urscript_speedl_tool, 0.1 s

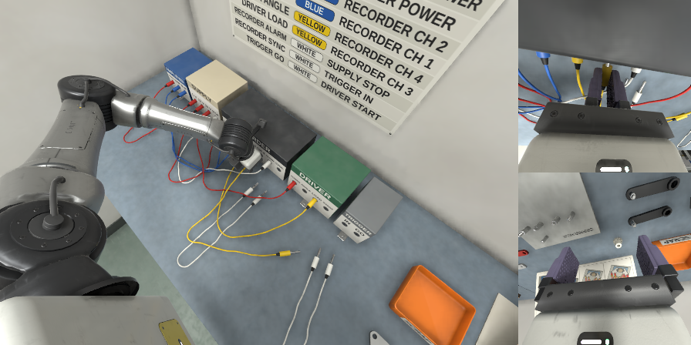R 437 553 -280, 0 100 0, -64 0 76, 94. L -32 632 371, 15 98 15, 71 0 -70, 12. Base. Head 50 62. Camera 1511, 0 88 47, 100 0 0

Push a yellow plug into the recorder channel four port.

speedl(in_tool([0.000, 0.000, 0.000, 0.00, 0.00, 0.00]), a=5) # right
rq_move(0) # right
speedl(in_tool([0.015, 0.003, 0.007, 0.00, 0.00, 0.00]), a=5) # left
rq_move(255) # left
set_base([0.000, 0.000, 0.00])
set_head([0.00, 0.00])
